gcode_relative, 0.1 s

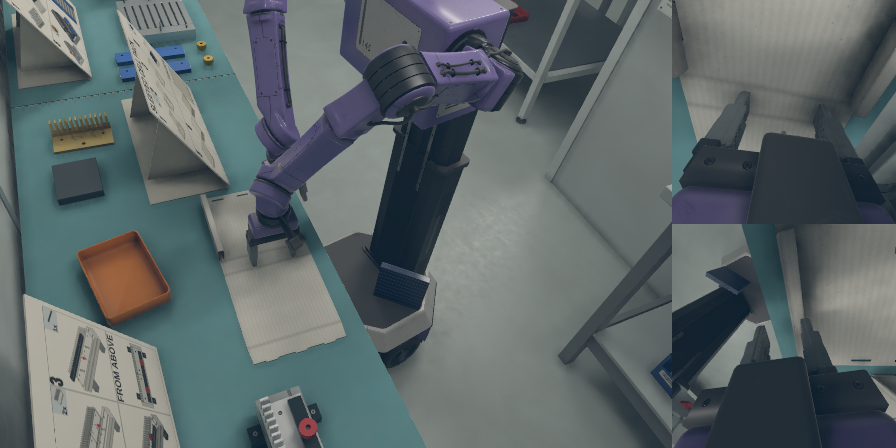R 378 57 901, -19 5 -98, 96 -20 -19, 40. L 485 155 865, 0 1 -100, -98 20 0, 79. Base. Camera 848 800 1820, -42 -51 -75, -83 54 10

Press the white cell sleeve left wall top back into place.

T1 G91 G1 X-1.4 Y0.5 Z0.1 A0.0 B0.0 C0.0 S38.9
T2 G91 G1 X0.0 Y0.0 Z0.0 A0.0 B0.0 C0.0 S79.0
